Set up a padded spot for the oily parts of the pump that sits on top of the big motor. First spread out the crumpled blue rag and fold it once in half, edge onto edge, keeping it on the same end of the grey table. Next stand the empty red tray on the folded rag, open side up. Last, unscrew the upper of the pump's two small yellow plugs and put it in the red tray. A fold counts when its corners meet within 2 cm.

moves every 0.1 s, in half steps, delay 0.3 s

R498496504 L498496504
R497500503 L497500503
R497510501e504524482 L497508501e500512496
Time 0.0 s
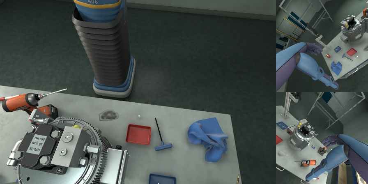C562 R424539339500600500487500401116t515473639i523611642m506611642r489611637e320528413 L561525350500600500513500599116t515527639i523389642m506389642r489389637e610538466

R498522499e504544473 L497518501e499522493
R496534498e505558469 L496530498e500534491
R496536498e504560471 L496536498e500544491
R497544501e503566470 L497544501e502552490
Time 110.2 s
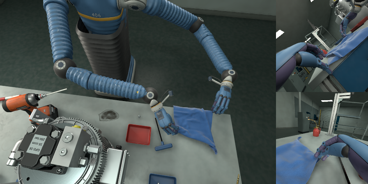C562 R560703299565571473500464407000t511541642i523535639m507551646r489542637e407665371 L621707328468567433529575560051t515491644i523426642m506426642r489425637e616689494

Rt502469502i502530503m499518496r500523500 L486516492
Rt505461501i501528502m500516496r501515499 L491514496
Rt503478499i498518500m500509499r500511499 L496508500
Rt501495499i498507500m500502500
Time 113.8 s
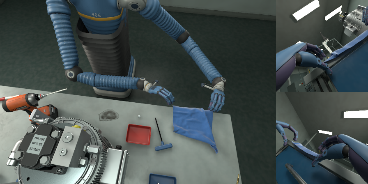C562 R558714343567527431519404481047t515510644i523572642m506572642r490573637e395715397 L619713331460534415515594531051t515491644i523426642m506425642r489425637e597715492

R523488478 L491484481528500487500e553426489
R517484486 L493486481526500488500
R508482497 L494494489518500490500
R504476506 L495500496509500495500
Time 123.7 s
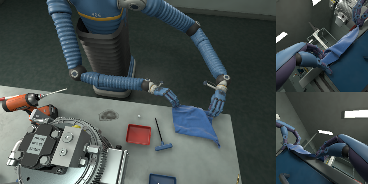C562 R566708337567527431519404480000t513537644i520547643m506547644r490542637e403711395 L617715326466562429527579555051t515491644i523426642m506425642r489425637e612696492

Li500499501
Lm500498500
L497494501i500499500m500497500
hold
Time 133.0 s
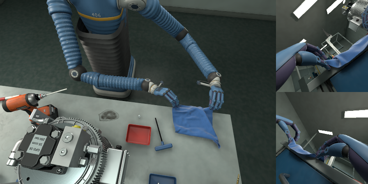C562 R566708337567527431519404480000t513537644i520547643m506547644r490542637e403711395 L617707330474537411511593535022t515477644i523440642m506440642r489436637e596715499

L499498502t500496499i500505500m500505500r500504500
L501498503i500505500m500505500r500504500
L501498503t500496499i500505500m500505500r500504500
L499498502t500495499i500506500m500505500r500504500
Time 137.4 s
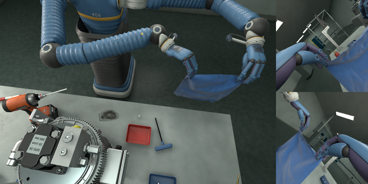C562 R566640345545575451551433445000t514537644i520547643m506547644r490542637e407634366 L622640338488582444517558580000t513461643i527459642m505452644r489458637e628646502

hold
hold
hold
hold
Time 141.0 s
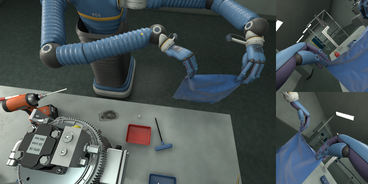C562 R566641345545575451551433445000t514537644i520547643m506547644r490542637e407634366 L622641338488582444517558580000t513461643i527459642m505452644r489458637e628646502

R497586492 L497584492
R496580474e503576508 L496578474
R493564453e497564507 L493562453501500498500
R492548437e497540505 L492546437
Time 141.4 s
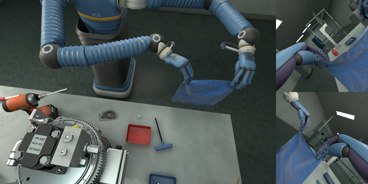C562 R566656345545575451551433446000t514537644i520547643m506547644r490542637e407635365 L622656338488582444517558580000t513461643i527459642m505452644r489458637e627648505

R490534425e498520504 L492534426
R491532423e503518503 L491530423
R491530423e505516503 L491528423
R491530423e509516504 L491530423
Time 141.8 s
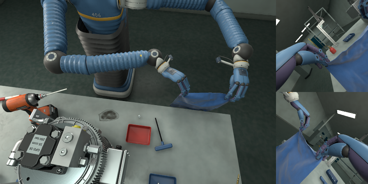C562 R565669334545575451551433445000t514537644i520547643m506547644r490542637e405647366 L621669327488582444518557580000t513461643i527459642m505452644r489458637e629647498

R492530422e513516506 L491528423
R491528423e515518507 L490528425
R490530431502502496500e516522508 L490528431500498500500
R492528437504502495500e518524508 L489526438503498499500
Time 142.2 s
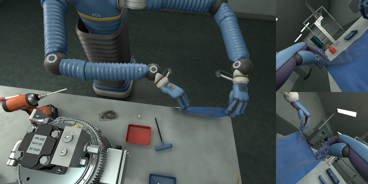C562 R564677317545575451551434445000t514537644i520547643m506547644r490542637e403650366 L620677310488582444518557580000t513461643i527459642m505452644r489458637e631642482

R492526441508502493500e520524509 L487522443503496499500
R489526442509502491500e520526509 L487522446503496497500
R488526444509502491500 L487522446503496497500
R490528445510502492500 L487522448505496498500
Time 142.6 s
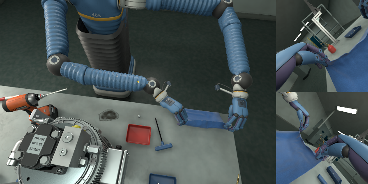C562 R563684302546575453549434443000t514537644i520547643m506547644r490542637e405653367 L618684295488583446517556581000t513461643i527459642m505452644r489458637e631636465

R490528445511502490500e524516511 L486524449505494498500e483476422
R487528446511504490500e534520513 L486522449505494498500e481488425
R489528447510504492500 L486526449505496498500e478494424
R491526447510502492500 L484526444504496500500e474494418
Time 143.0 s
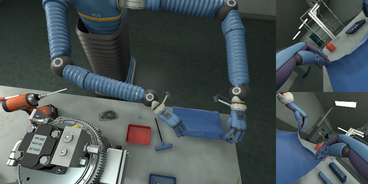C562 R561691290551575458544436438000t514537644i520547643m506547644r490542637e407657369 L617691282490585448516553584000t513461643i527459642m505452644r489458637e629629450

R488530444511502490500 L484528444505496498500e471498420
R487530446511504490500 L488522448505494498500
R492518455508502493500 L487516457
R492516465505502494500 L490516469503496497500
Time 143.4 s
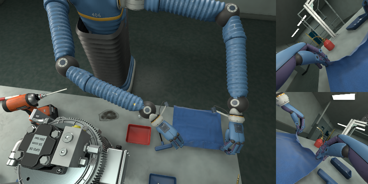C562 R560698278555575464539439431000t514537644i520547643m506547644r490542637e411660371 L615699271492587451513549586000t513460643i527459642m505452644r489458637e625626435

R495506482 L492506483
R495500496501502498500
hold
hold
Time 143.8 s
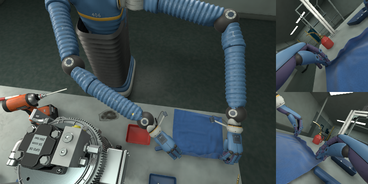C562 R559703269558574467535441427000t514537644i520547643m506547644r490542637e418661373 L614704262494588454511547588000t513460643i527459642m505452644r489458637e620626423

R498496504
hold
hold
R500498504
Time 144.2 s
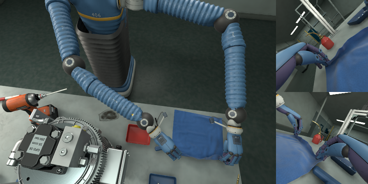C562 R558703268558574467534441427000t514537644i520547643m506547644r490542637e419662374 L614704261494588454511547588000t513460643i527459642m505452644r489458637e620625422

hold
hold
R498496504
hold
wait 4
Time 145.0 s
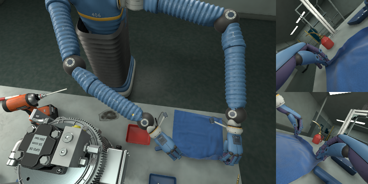C562 R559704268558574467534441427000t514537644i520547643m506547644r490542637e419662374 L614704261494588454511547588000t513460643i527459642m505452644r489458637e620625422

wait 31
R499478517497498501500 L495472515
R501458531497498503500 L496452527
R503444546493498506500 L498436543497500501500e518496541
R506442558490496507500e479482488 L501438555e524510557
R508450568489496506500e478488490 L505448566497500501500e527522570
R510456573486496507500e481494493 L502452567494500499500e525530575
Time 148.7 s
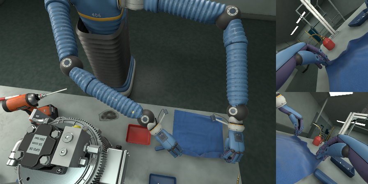C562 R559698272558574466536440428000t514537644i520547643m506547644r490542637e416661372 L614698264494588453511547588000t513460643i527459642m505452644r489458637e621622425

R511464576486496507500e488498497 L505464575493500501500
R511474578488496508500 L505472575493500501500
R509484570488498508500 L501482569493502501500
R507498561490498507500 L498494561491502500500
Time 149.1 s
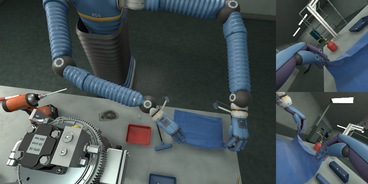C562 R561690284555574461540436434000t514537644i520547643m506547644r490542637e408658369 L616690275494587451511550586000t513460643i527459642m505452644r489458637e627625440

R508508554493496506500e505514504 L499506555490500502500
R507514552494496504500e506514505 L498514552490500502500
R505520551494498504500e508520506 L498518552488500501500
R505522551494498504500e512522508 L499518550488500501500
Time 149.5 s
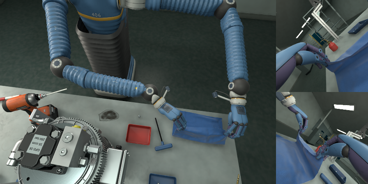C562 R563687299552573455545432441000t514537644i520547643m506547644r490542637e405660369 L619687290493583445511555582000t513460643i527459642m505451644r489458637e630631457

R506526549493498506500 L502522549490500502500e497568549
R507522547493498506500 L498522547490500502500
R506522545494498504500 L499524546491500500500
R505518537497498503500 L499516537493500501500
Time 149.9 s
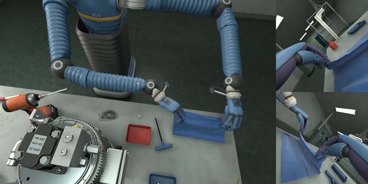C562 R564692310550572453548431445000t514537644i520547643m506547644r490542637e404664370 L621692299492579439510562578000t513460643i527459642m505451644r489458637e631638468

R503510523 L499506522495500502500
hold
R497496501
hold
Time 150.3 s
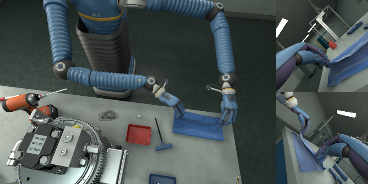C562 R566697318549572451550431449000t514537644i520547643m506547644r490542637e404669371 L621697307492575434510566574000t513460643i527459642m505451644r489458637e630652479

hold
L498494504
hold
hold
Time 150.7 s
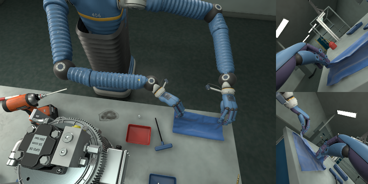C562 R566697318549572451551431449000t514537644i520547643m506547644r490542637e404669371 L621697307491574434510567574000t513460643i527459642m505451644r489458637e629655480

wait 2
R501502507498502499500 L504502511
R502510514 L508510517498500499500
R503516521498502499500 L509516519496500500500
R504516520498504499500e518538519 L507514519
R506516520498504499500e520546524 L507514519497500501500
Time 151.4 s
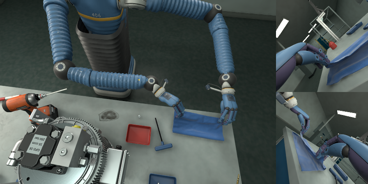C562 R566698318549572451550430449000t514537644i520547643m506547644r490542637e404670372 L622698308491574434510567574000t513460643i527459642m505451644r489458637e629656481

R505512518e518544524 L506510516
R501506512498502499500e515528516 L501506512498500499500
hold
hold
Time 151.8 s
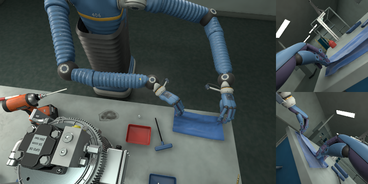C562 R567702322548571449549430448000t514537644i520547643m506547644r490542637e406677375 L624702311491573432509568572000t513460643i527459642m505451644r489458637e626667485

hold
hold
hold
L501494503
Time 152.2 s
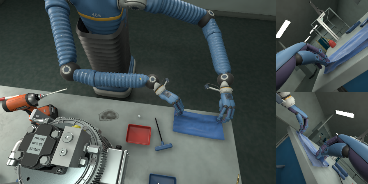C562 R567703323548571448548429448000t514537644i520547643m506547644r490542637e406680376 L624704312491572432510569572000t513460643i527459642m505451644r489458637e625670486

hold
L501494503
hold
hold
L498494504
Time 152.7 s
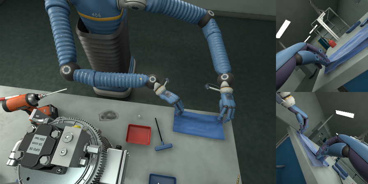C562 R567703323548571448548429448000t514537644i520547643m506547644r490542637e407680376 L624704312491572432510569572000t513460643i527459642m505451644r489458637e625670486

hold
R498496504t503526495i499485492m499490494r500502500 Lt504475495i493511494m501511494r500498501
R498496508t502508499i502498496m500501496r500510501 Lt503493500i496500497m501501496r500490501
R499496511t501489501i503511499m500513498r500517501 Lt502514502i497482501m501489498r500480501
Rt501481500i502515499m501515498r500520500 Lt501523501i498481500m500487498r500485500
Rt501478500i501515500m500514500r500513499 Lt502527500i498482499m500489498r500489499
Rt500489500i500507501m500506501 Lt500512499i499491499m500494500r500494499
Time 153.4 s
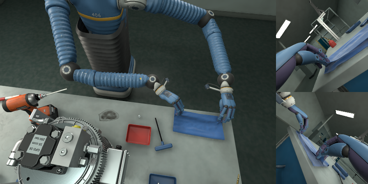C562 R567703324548571448548429448000t514538644i521549643m505548644r490545638e406680377 L624704312491572432510569572000t513459643i526457642m506449644r489455638e625670486

Rt500496500 Lt500504500i499498500
Rm500499500 Lt500503500m500501501
R494498508i500499500 L502496510t500504500m500501500
R487496523 L506494525
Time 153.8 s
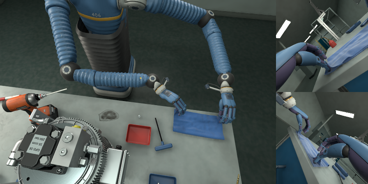C562 R567703324548571448548429448030t515520645i523565642m506565642r489565637e407680377 L624703312491572432510569572029t515480644i523435642m506435642r489437637e625670486

R480494533t500497500 L508494535
R478490538t499496500e485506500 L510492540t499505499
R476484537502500501500t499496499e485498495 L510488540
R474478537503500503500t500499500e485490493 L508482539504500500500
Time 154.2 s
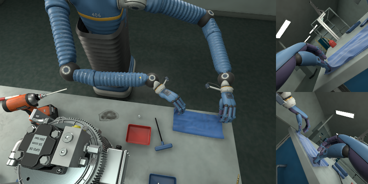C562 R566703326548571448548429448028t515521645i523564642m506564642r489565637e405681377 L625703314491572432510569572028t516479645i523436642m506436642r489435637e624670488

R474472537505500504500t500501500e486484492 L507472538509500500500t499501500
R475464535505500504500t500502500e490476489 L503462537514500498500t500499500e518430519
R477466531506500505500 L501464536517500497500e517430516
R479466528506500505500 L500464529514500498500e515434507
